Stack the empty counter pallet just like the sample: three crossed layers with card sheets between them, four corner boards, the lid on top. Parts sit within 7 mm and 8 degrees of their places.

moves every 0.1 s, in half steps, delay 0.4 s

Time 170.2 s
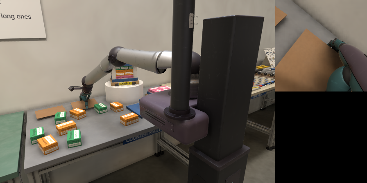C517 R402607540498600503451496587096t515465607i521628608m504623616r487631605l472615594e477514463

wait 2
Rt500498499i500502499m500507493l497511488
Rl497512487
Rt500498499l498508491
Rt499499499m500502498
Rt498500500l500500501
Rt500501500
hold
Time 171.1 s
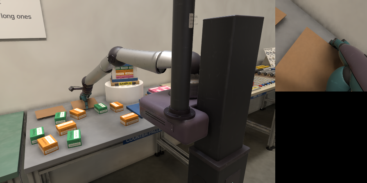C517 R402607540498600504451496587096t515463606i521629607m504630609r487631605l469625583e477514463

Rt499501501
Rt500501501
hold
Rt501500500
hold
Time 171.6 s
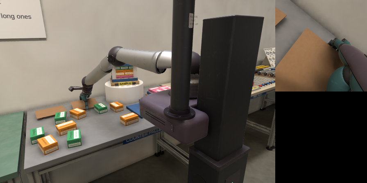C517 R402607540497600504451495587096t515463606i521630607m504630609r487631605l470624585e477514463

hold
hold
R502498501
hold
R501498503
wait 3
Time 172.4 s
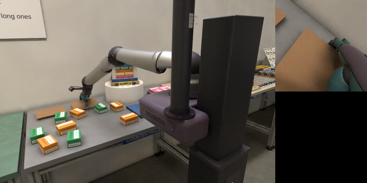C517 R402607540497600504451495587096t515464606i521630607m504630609r487631605l470624585e477514463

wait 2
R501500498498500499500
R500500500495500496500t501500500
R500502500491500494500t501500499
R500500500491500494500
R503500499493500495500
R503498499
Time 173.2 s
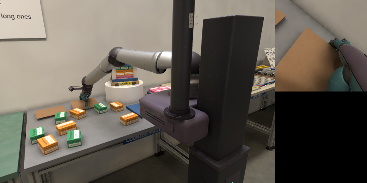C517 R402607541498600503451496587096t515464606i521630607m504630609r487631605l470624585e477515464

hold
Rt499500501
hold
hold
hold
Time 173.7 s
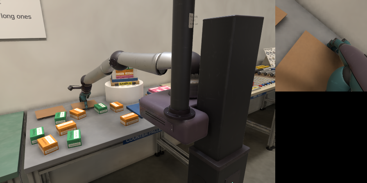C517 R401607541501600499451502587096t516464605i521630607m504630609r487631605l470624585e478519465

R503498497
R506498496
R507498494
R507498494
R507498494500502500500
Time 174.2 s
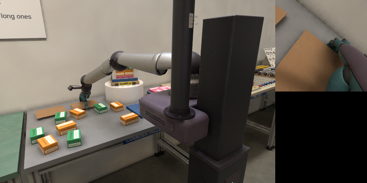C517 R401608541501600498451502587096t515463606i521630607m504630609r487631605l470624585e478519465

hold
hold
hold
hold
Rt496504504
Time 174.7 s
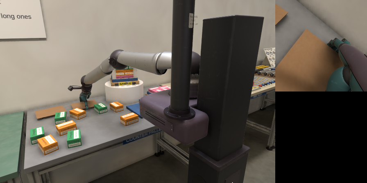C517 R402608540501600499452502588096t515463606i521630607m504630609r487631605l470624585e478517465

Rt497508507
Rt497509507
R503498499t497509506
Rt497509506
Rt497509506
Rt497509505
Rt496510505r500499500
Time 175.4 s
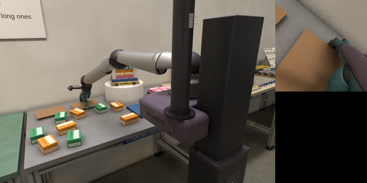C517 R402607540501600498452502588096t511469612i521631606m504631608r487631605l470624585e478517465

Rt496510505
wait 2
R504498501
R502494501
R502488501
R502484501
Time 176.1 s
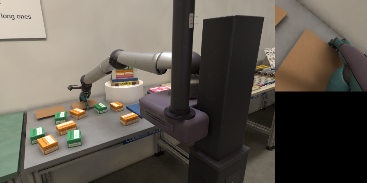C517 R402607539502600498452503588096t506472614i521632606m504632608r487632603l470624585e478517465

R503480499
R503476499
R503474499t499506503
R503470499t499505502i500498501
Rt499504501
R503486499t499503501
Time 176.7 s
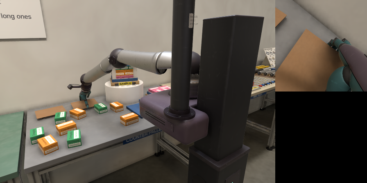C517 R402605540501600498452502588096t505477616i521631606m504631608r487631604l470624585e478515465

Ri500501500
hold
hold
hold
R506484496
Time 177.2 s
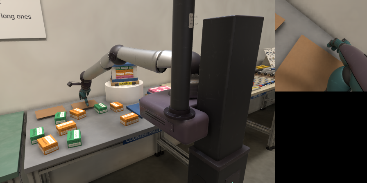C517 R402601540501600498452502588096t503484619i521629607m504631608r487631604l470624585e478512464

R507470492
R508460490
R508460490500498500500
R508460490503486493500
R506462491505474483500
R506462490505466476500
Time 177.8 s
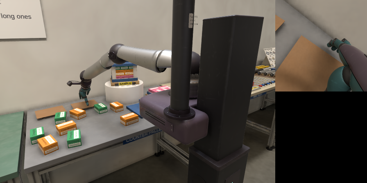C517 R402598539501600499452502588096t503484620i521630607m504631608r487631604l470624585e478508464

R504464489507462473500
R504464489507460473500
R504468489507458473500
R504470489508458475500
R504472489508458475500
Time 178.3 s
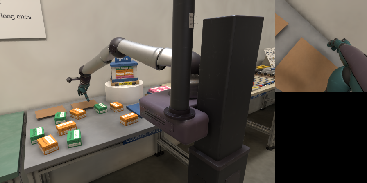C517 R403591538510599502441505581096t503484620i521630607m504631608r487631604l470624585e479502464

R507472488508458475500
R507474488506458474500
R507474488506458474500
R505476487505458476500
R505478487505458476500
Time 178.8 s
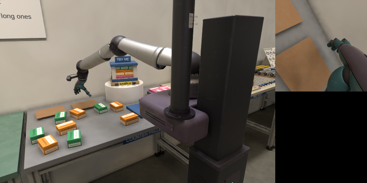C517 R404585536527596512422514561096t503484620i521630607m504631608r487631604l470624585e480501464

R507480488505458476500
R506480490505458476500
R508482490505458476500
R506482490504456478500
R509484488504456478500
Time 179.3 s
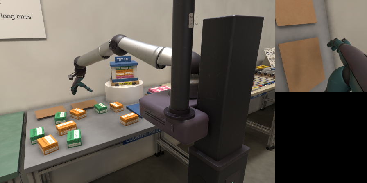C517 R405580534537589525411527537096t503484620i521630607m504631608r487631604l470624585e480500464

R509484488504456478500
R509488488504456478500
R508488490506456479500
R510488491506456479500
R510488491504456480500
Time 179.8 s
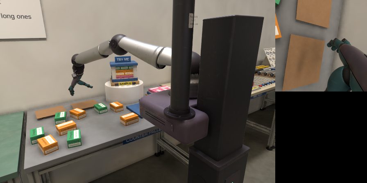C517 R406577533541582540409541510096t503484620i521630607m504631608r487631604l470624585e480499464

R510490491504456480500
R509492493504456480500
R510494491504454480500
R510494491503454482500
R509496493503454482500
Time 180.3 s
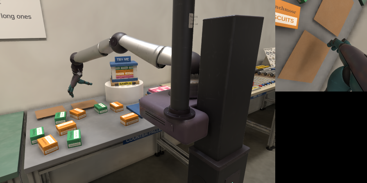C517 R407574532538574556417554485096t503484620i521630607m504631608r487631604l470624585e481497463

R509496493503454482500
R509496493503454482500
R509498493502454484500
R510498496502454484500
R510500497500454483500
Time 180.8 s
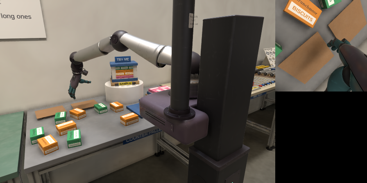C517 R408573531528568568434565462096t503484620i521630607m504631608r487631604l470624585e482495464

R510500497500454483500
R510500497502454484500
R508500497501454486500
R510502497501454486500
R510502497501454486500
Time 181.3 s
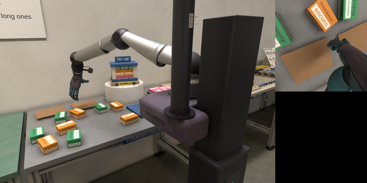C517 R409573530512564576458572445096t503484620i521630607m504631608r487631604l470624585e484494465

R509504499501454486500
R508504501501452486500
R508508501500452485500
R508508501499452487500
R508508501499452487500
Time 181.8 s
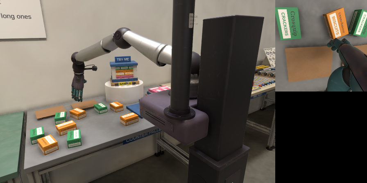C517 R409574530494563577486576437096t503484620i521630607m504631608r487631604l470624585e486492466

R508508501500452489500
R506508502500452489500
R506508502500456489500
R504510501499468491500
R503510503
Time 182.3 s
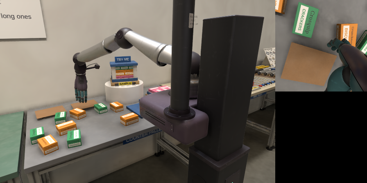C517 R409576530475565572515576437096t503484620i521630607m504631608r487631604l470624585e488493469

hold
hold
hold
hold
Ri500499501
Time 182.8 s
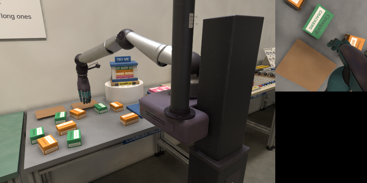C517 R409578531463567564534574442096t503484620i521630607m504631608r487631604l470624585e488495470

Rt503500501i501494506m500496503r500491505l500500501
Rt507502502i502488510m501489509r500456511l501483515
Rt507503503i502478515m502481514r501420488l505442519
Rt508503502i502485510m502486511r502425459l509420491
Ri501489506m501486508r504460457l507439460
Rt504500500i500495502r502490474
Rt502500500m500495502l500497479
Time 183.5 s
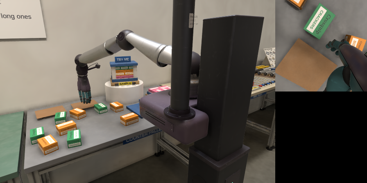C517 R409578531463567564534574442096t508485621i523621615m505623615r487600615l470613595e488495470

Rr500499495l501500494
Rl501500497
Rr500500499
hold
hold
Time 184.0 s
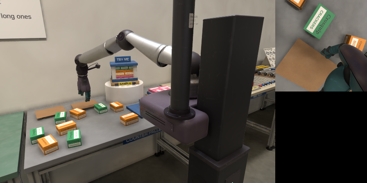C517 R409578531463567564534574442096t515488623i524606624m506606625r490540568l478539562e488495470

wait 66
R503504499
R503512499
R503522499
R502532501
R502542501
R502550501
R502546501499498502500
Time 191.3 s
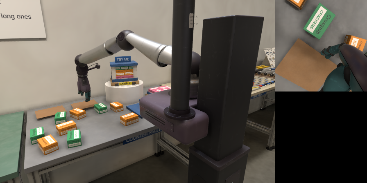C517 R409580531463567564534574442096t515488623i524606624m506606625r490540566l479539560e488496470

R502538501
R502530501
R502524501
R501520503
R500516504
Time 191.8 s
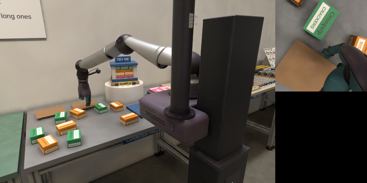C517 R409589531462567564535574442096t515488623i524606624m506606625r490540566l479539560e487502471

R497510507
R496508509
hold
hold
R502500501
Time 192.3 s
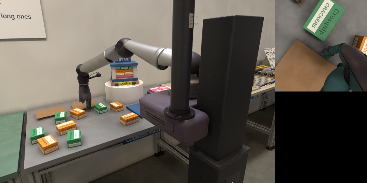C517 R408593532462567564534574442096t515488623i524606624m506606625r490540566l479539560e486506471

hold
hold
hold
hold
hold
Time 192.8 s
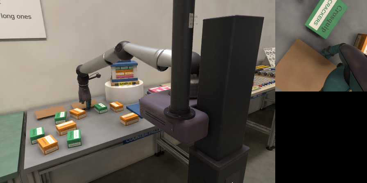C517 R408594533462567563534574442096t515488623i524606624m506606625r490540566l479539560e485508471

hold
Ri500499500m501501499
hold
Rm501502500
Ri500501500
hold
Rm500502500
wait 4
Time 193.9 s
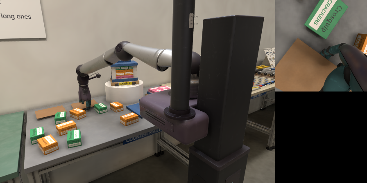C517 R408594533462567563534574442096t515488623i524606624m506606626r490540566l479539560e485508471

hold
Rm500503500
hold
hold
hold
Rm500503499
hold
hold
hold
hold
hold
hold
hold
hold
hold
hold
hold
Rm500504500
hold
hold
hold
hold
hold
hold
hold
hold
hold
hold
Rm500504499
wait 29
Rm501504499
hold
hold
hold
R502498501504500501500t500513502i500491501m500494500
R500498504t500518502i500486501m500488500
R500496506505500504500t500516501i500487500m500487500
R498494506505500504500t500512500i500489500m500487500
R500494506507500505500t500512500i500488500m500487500
R500492506t500508500i500488500m500488500
R498492506505500504500t500506500i500489500m500488500
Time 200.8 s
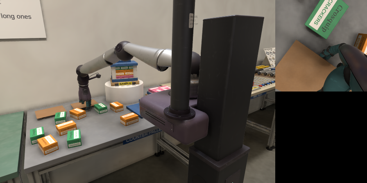C517 R407594533462566564534575443079t515502625i524594626m507598625r490540566l479539560e485508471

R498492506505500504500i500495500m500495500
R498494506507500505500t500503500i500497500m500495500
R498494506t500503500m500497500
Rt500501500i500498500m500499500
Rt500506499i500496499m500497499r500500498l500500498
